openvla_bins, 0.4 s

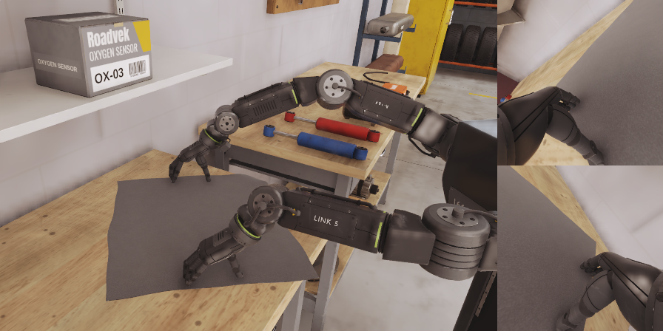R -164 38 1137, -6 89 45, -99 0 -13, 81, tips 13 -10 103, 18 89 104, 3 90 105, -11 90 102, -24 88 86. L -68 216 794, -6 89 45, 99 1 10, 81, tips 13 10 103, 18 -89 104, 3 -89 105, -11 -89 102, -24 -88 86. Camera 1465, 5 -89 -45

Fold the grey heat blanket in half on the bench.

128 128 128 128 128 128 215 128 133 128 128 122 128 128 125 128 128 122 128 128 124 130 128 128 128 128 128 128 196 128 126 128 128 134 128 128 133 128 128 134 128 128 132 130
